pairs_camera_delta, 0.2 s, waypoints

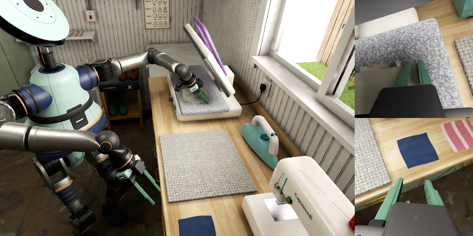R -75 244 739, 55 77 34, -31 56 -77, 40. L 156 -95 1237, 60 56 57, 4 69 -72, 14. Camera 1662, 1 -81 -58

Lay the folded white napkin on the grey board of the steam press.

R: position x=+0 y=+0 z=+0 rotation rx=-0.2 ry=-0.3 rz=+0.0 | L: position x=+0 y=-3 z=+5 rotation rx=-0.1 ry=+0.1 rz=+0.3 grip=-7
